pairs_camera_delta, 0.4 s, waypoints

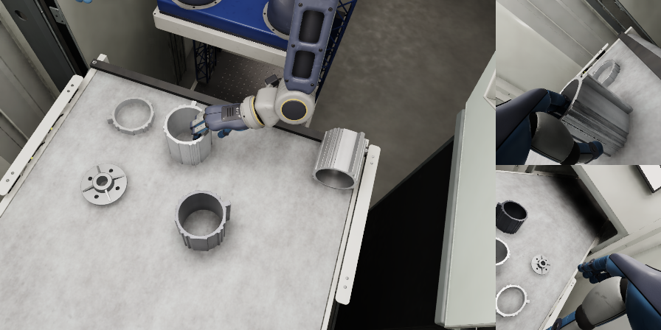R -237 -304 599, -7 42 90, -32 85 -42, 81, tips 13 -10 103, 18 89 104, 3 90 105, -11 90 102. L -81 -72 811, -37 41 83, 93 14 35, 37, tips 13 -15 104, 18 -64 105, 3 -65 105, -10 -65 102. Camera 775, 7 -42 -90

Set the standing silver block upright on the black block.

R: position x=+0 y=+0 z=+0 | L: position x=+0 y=+2 z=+4 grip=-6 thumb thumb_x=+0 thumb_y=-5 thumb_z=+0 index index_x=+0 index_y=+5 index_z=+0 middle middle_x=+0 middle_y=+5 middle_z=+0 ring ring_x=+0 ring_y=+5 ring_z=+0
